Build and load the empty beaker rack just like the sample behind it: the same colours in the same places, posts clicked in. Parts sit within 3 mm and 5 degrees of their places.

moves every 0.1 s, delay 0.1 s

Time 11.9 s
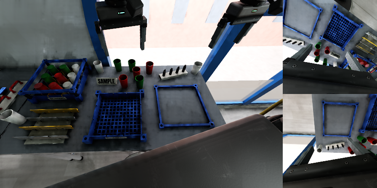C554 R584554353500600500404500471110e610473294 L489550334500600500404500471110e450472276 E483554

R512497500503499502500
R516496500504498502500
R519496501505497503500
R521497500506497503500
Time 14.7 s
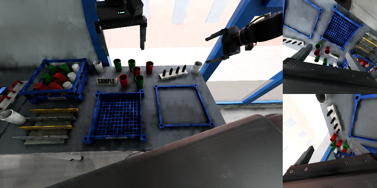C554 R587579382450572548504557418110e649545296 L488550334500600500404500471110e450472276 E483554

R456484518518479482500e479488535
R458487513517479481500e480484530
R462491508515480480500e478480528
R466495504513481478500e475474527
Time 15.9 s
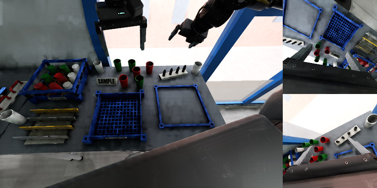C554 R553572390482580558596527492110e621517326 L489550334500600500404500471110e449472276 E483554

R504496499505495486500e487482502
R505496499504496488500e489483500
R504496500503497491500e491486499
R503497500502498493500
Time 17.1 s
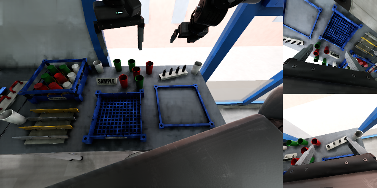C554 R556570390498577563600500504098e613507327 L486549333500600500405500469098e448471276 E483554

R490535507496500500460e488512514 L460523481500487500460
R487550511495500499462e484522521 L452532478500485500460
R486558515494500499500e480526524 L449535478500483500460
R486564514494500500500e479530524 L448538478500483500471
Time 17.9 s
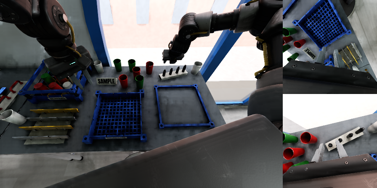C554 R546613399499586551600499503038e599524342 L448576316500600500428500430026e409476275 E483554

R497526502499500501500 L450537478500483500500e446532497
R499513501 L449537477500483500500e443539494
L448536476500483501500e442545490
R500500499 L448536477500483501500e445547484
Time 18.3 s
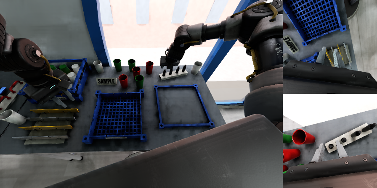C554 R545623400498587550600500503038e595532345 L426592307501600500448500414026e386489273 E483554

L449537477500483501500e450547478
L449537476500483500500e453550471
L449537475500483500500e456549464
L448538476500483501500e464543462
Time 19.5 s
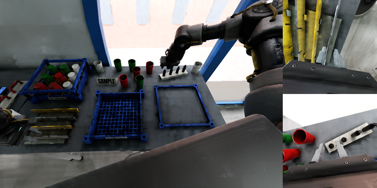C554 R545622400498587550600500503038e596532345 L377632285500600500503500400026e347535240 E483554

hold
hold
hold
hold
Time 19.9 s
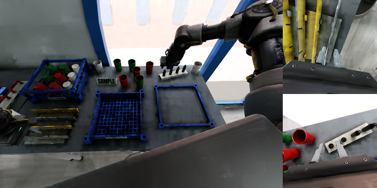C554 R545622400498587550600500503038e596532345 L377632285500600500503500400026e347535241 E483554

hold
L501499500
L501499500
hold
hold
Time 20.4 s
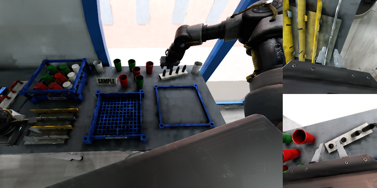C554 R545622400498587550600500503038e596532345 L377631285500600500502500400026e347535241 E483554

R500508500 L500510503
R500517500 L500520505e500518507
R499524500 L500524503e499519505
R499525500 L500521501501500500474
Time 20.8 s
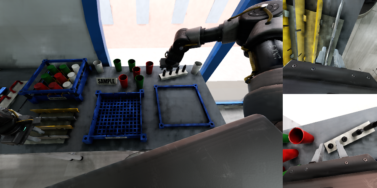C554 R545627400498587550600500503038e595534345 L377637286500600500503500400026e347538243 E483554

R500520500 L500513500
R501515499500500500462 L500505499
R501509499
R501505500
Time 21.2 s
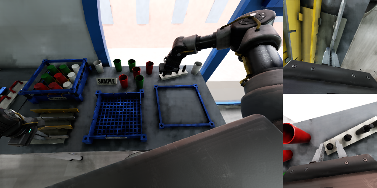C554 R545636400498587550600500503028e594540346 L377642286500600500502500400004e347542243 E483554

L500500501
hold
hold
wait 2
R500488500
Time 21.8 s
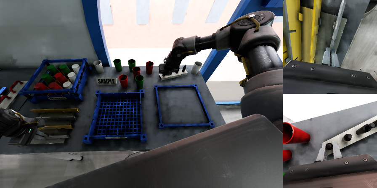C554 R545636400498587550600500503018e594541347 L377642287500600500502500400004e347542244 E483554

R500472500
R497455498500499500500
R491447495500496499500
R478451492500491499500
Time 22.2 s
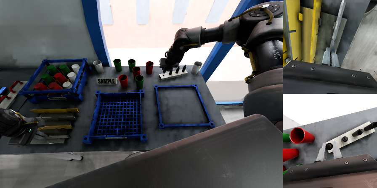C554 R544622399497587550600500505018e596534345 L377642286500600500502500400004e347542243 E483554

R465462489500487500500
R451477483500481500500
R442490477500477500500
R436499475499475500500e470497508
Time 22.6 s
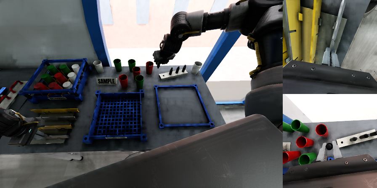C554 R527609393487586549596499527018e592525345 L377642287500600500502500400004e347542243 E483554

R435503475499475500500e466499508
R435503475500474500500e467501507
R435502473500474501500e465503506
R436502474500475501500
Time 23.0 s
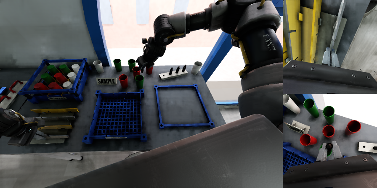C554 R500609382471587540579499561018e578524348 L377642286500600500502500400004e347542243 E483554

R435504473500475500500
R435504473500474500500
R436503473500474501500
R437503472500475501500e454505497
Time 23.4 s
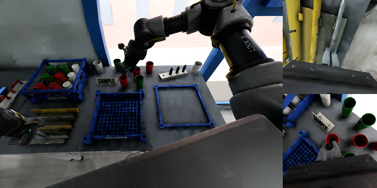C554 R472611371458587526551499586018e560527350 L377641286500600500502500400004e347542243 E483554

R437503471500475501500e450505494
R439503472500475500500e449507491
R442505474500476500500e449509488
R451511479500480501500e457512488
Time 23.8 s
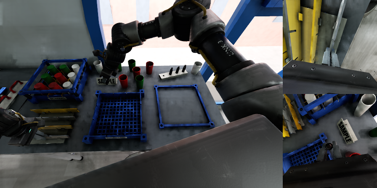C554 R445613359452587508516500599018e540530347 L377642287500600500502500400004e347542244 E483554

R464517485500485501500
R480521492500492500500
R492520498500497500500
R498513500
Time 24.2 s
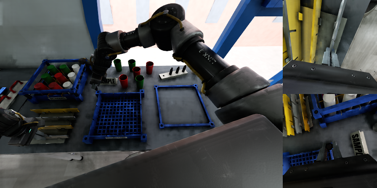C554 R431620353451587499497500600018e524536343 L377642287500600500502500400004e347542243 E483554

hold
hold
R501500500
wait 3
R502505501
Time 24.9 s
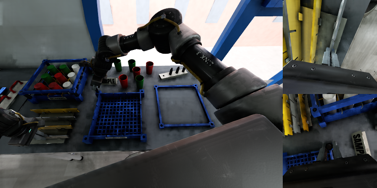C554 R431622354451587499497500600018e523538343 L377642287500600500502500400004e347542243 E483554

R503510501
R502512501500499501500
R501512500
R500511500500500500500
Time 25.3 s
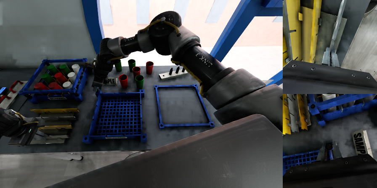C554 R432626354450587498496500600018e523541343 L377642287500600500502500400004e347542243 E483554

R499509499
R499507500
hold
R500504500
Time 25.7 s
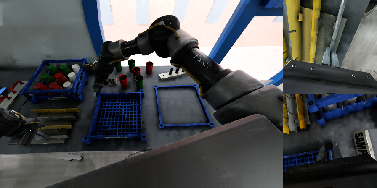C554 R431628354450586498496500600018e522543343 L377642287500600501502501400004e346542244 E483554

R501500500
R502497500
R502494499
R501493499
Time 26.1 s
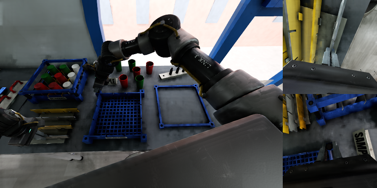C554 R432628354450587498497500600018e524542343 L377642286500600500502500400004e347542243 E483554

hold
hold
hold
R500500500 L500489499
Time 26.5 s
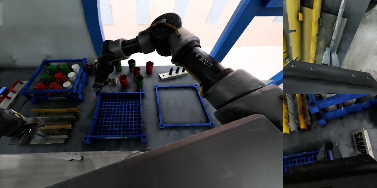C554 R432627354450586499496499600018e524541343 L377642287500600500502500400004e347542243 E483554

R500502500499500499516 L500477499
R501502499 L505468501
L512467504
L525475511
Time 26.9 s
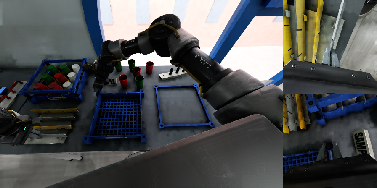C554 R432628354450587498496500600022e523542343 L378634287500600501503501400004e347538241 E483554

R501498500 L537488517e515487540
R500489501 L546495522e520488550
R501477501500500500504 L551496524
R506468501 L556497525500500500500
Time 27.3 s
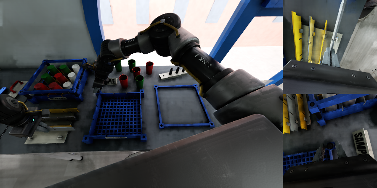C554 R432625354450587498496500600034e523540343 L392627293500600500503500400004e352532255 E483554

R513467503 L557498525
R528479510 L558498526e540496554
R542494517 L557498527e543495549
R552503521 L555499527e546497544
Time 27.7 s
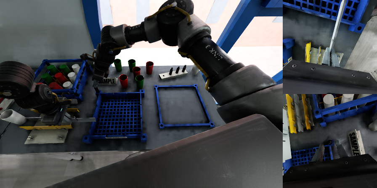C554 R438613356450587499496499600038e531532345 L416626304499600500503500400004e368530281 E483554

R558504523 L556499527e549499541
R559503523 L555498526e549500536
R560503523 L555497526e549499531
R560503522 L555497525
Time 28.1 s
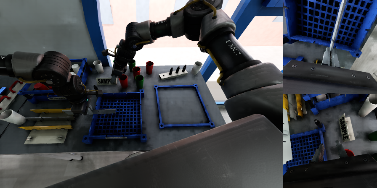C554 R461615365450587499496500600038e552530350 L439625315499600500503500400004e388529298 E483554

R560502522 L553497524
R559501523e547495496 L548498522
R558500524 L540501519
R557501523 L525508512
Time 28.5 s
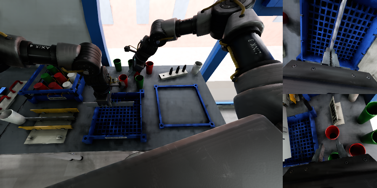C554 R487615375450587498496500600038e574530349 L462624326499600500503500400004e410530308 E483554

R558503522 L511514505
R557503523 L503511502
R556502524e530507492
R557502523
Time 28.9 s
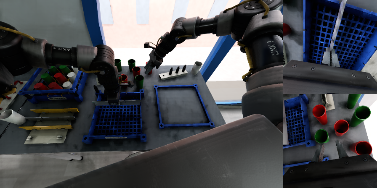C554 R512616385450587498496500600038e591530346 L469628329499600500503500400004e418533311 E483554

R559502521e526508491
R560502521e521508492
R557502521
R551504520
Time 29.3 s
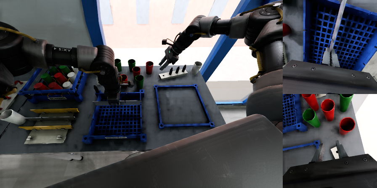C554 R537617394450587498496500600038e602533342 L469628329500600500503500400004e418533311 E483554

R542506517e505510499
R527512511
R513515506
R504511502
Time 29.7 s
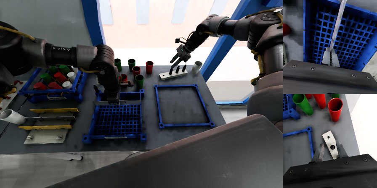C554 R556619401450586498496500600038e605536341 L469628329500600500503500400004e417533311 E483554

hold
hold
hold
hold
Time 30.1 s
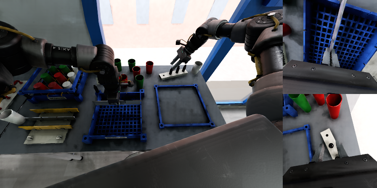C554 R557622402450587498496500600038e604538342 L469628329500600500503500400004e418533311 E483554

hold
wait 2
L499500499
hold
hold
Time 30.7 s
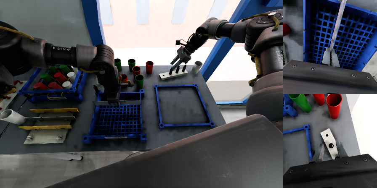C554 R557622402450587498496500600038e604538342 L469628329500600500503500400004e417533311 E483554

hold
R499507501 L500502500500501499500
R499516502 L501505500
R499522501 L501506500499500499500
R499524501 L501506501
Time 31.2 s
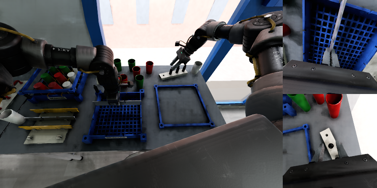C554 R556625403450587498496500600038e603540343 L469629329500600500502500400004e417534311 E483554

R499521500
R500516499500500500462 L498502500
R500510499 L497501499
R500505500 L496501499
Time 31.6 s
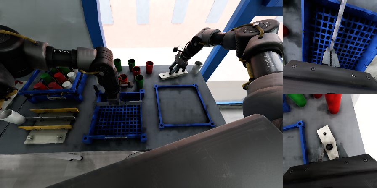C554 R556634402450587498496500600038e601546344 L470630329502600499502499400004e416535311 E483554

L496501500
L496501500
L497500500
R500500500
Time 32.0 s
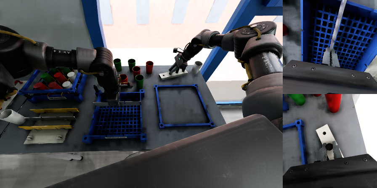C554 R556636402450587498496500600019e601547344 L469631329501600499502499400004e416535311 E483554

L498502500
L499504500
hold
hold
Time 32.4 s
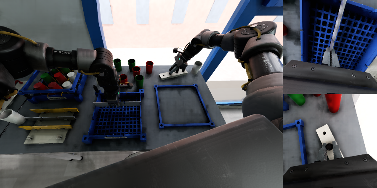C554 R556636402450587498496500600019e601547344 L469632329501600499502499400004e416536311 E483554

hold
L501506500
L502512501
L502515501
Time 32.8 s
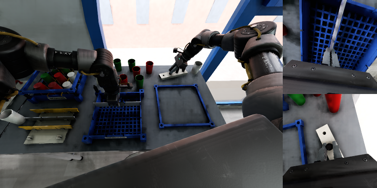C554 R556636402450587498496500600019e601547344 L469633329501600499502499400004e416537311 E483554

L501513500
L501508501
hold
L500504502
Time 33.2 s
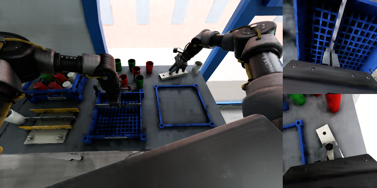C554 R556636403450587498496500600019e601547344 L469637330500600499502499400004e418540312 E483554

L500504503
L500504504
L500503503
L500503502501500500500
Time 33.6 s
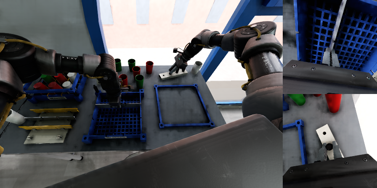C554 R556636402450587498496500600019e601547344 L469638330501600499502499400004e418541312 E483554

L500506500
L500507499
L500505498
L500504498
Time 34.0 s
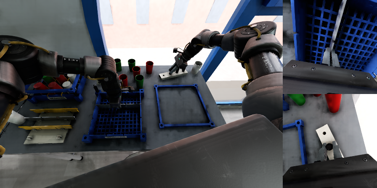C554 R556636402450587498496500600019e601547344 L469640331501600500502500400004e418542312 E483554

hold
hold
R499488500 L500502498499500500519
R499475500 L500501498
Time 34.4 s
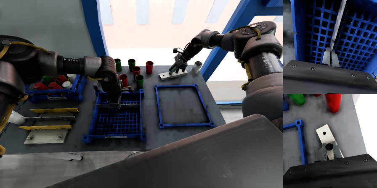C554 R556635402450587498496500600019e601547344 L469640331501600501502501400004e418542312 E483554

R496465497 L500500499
R491465491 L499496499
R481474481500499500500 L499487499
R470486472500498500500 L498478499500500500504
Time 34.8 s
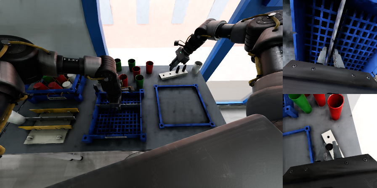C554 R553622400450587499496500600019e604538342 L469639330501600500502500400023e418542312 E483554

R460493463500497500500 L491475498
R455496457500497500500 L480478494
R454497454499497501500 L463487491e465485488
R454497453499497501500 L449495489e455490483
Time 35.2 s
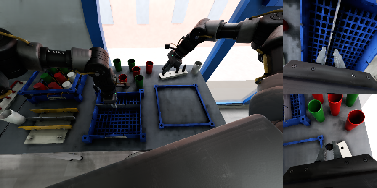C554 R536619384451587497493499600019e608536339 L463630328501600500502500400027e412535310 E483554

R453497453500497500500 L441499487e449493478
R453497455500497500500 L440499487
R453496455500497500500 L439498487
R455495455499497500500 L441498488
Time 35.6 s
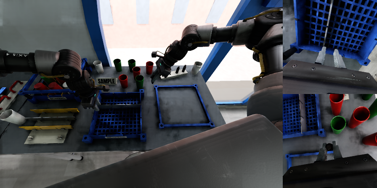C554 R516618364451587495488500599019e605536341 L438629323501600500502500400027e392532301 E483554

R455496455499497501500e469497512 L441498489
R454497455500497501500 L439497489
R454496455500497500500 L439497488
R454496454500497500500 L439499486
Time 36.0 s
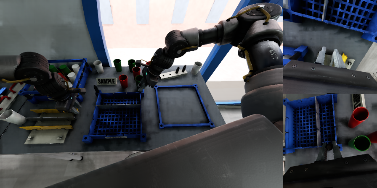C554 R497617345451587492484500599019e591535347 L412629319501600500502500400027e373531286 E483554

R455497455500497500500 L440500486500500501500
R455497456500497500500e444496506 L441499487e475497463
R454497455500497501500e439493502 L446498488
R454496455500497501500e438494498 L453499490
